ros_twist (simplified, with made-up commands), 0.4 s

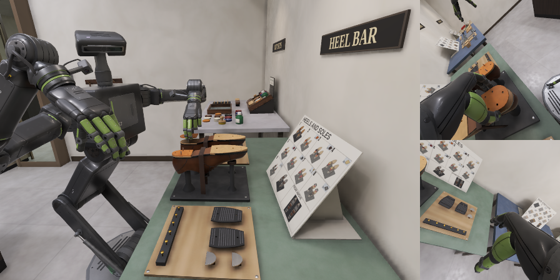R 399 -451 1122, 0 0 -100, 100 0 0, 96, tips 15 -12 123, 21 106 124, 4 106 125, -13 107 122, -28 104 102. L 383 52 998, 2 -2 -100, -21 98 -3, 55, tips 15 -12 125, 24 -82 125, 6 -82 125, -10 -41 59, -22 -41 54. Base. Camera 771 -802 1285, -31 89 -32, 95 32 -4

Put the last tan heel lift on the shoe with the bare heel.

right_twist: {linear: {x: 0.000, y: 0.000, z: 0.000}, angular: {x: 0.00, y: 0.00, z: 0.00}}
right_gripper: {position: 0.096}
right_thumb: {thumb_x: 0.000, thumb_y: 0.000, thumb_z: 0.000}
right_index: {index_x: 0.000, index_y: 0.000, index_z: 0.000}
right_middle: {middle_x: 0.000, middle_y: 0.000, middle_z: 0.000}
right_ring: {ring_x: 0.000, ring_y: 0.000, ring_z: 0.000}
right_little: {little_x: 0.000, little_y: 0.000, little_z: 0.000}
left_twist: {linear: {x: -0.001, y: 0.001, z: -0.023}, angular: {x: 0.03, y: 0.05, z: 0.01}}
left_gripper: {position: 0.040}
left_thumb: {thumb_x: 0.000, thumb_y: 0.000, thumb_z: 0.000}
left_index: {index_x: 0.000, index_y: 0.000, index_z: 0.000}
left_middle: {middle_x: 0.000, middle_y: 0.000, middle_z: 0.000}
left_ring: {ring_x: 0.000, ring_y: 0.000, ring_z: 0.000}
left_little: {little_x: 0.000, little_y: 0.000, little_z: 0.000}
cmd_vel: {linear: {x: 0.000, y: 0.000}, angular: {z: 0.000}}
